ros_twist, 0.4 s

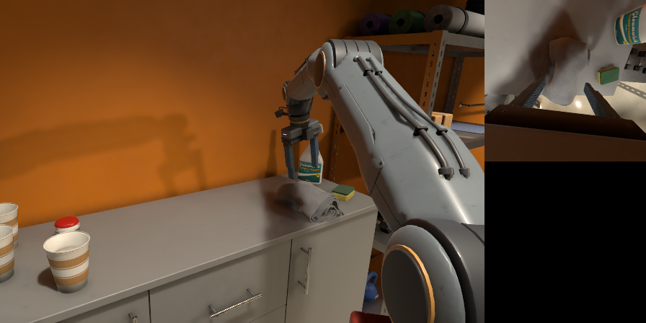R 171 -823 1012, -15 -17 -97, -69 -69 23, 99. Camera 190 274 1349, 17 -94 -28, -98 -19 3

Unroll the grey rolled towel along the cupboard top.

twist: {linear: {x: -0.051, y: -0.037, z: -0.031}, angular: {x: 0.10, y: -0.37, z: 0.04}}
gripper: {position: 0.058}
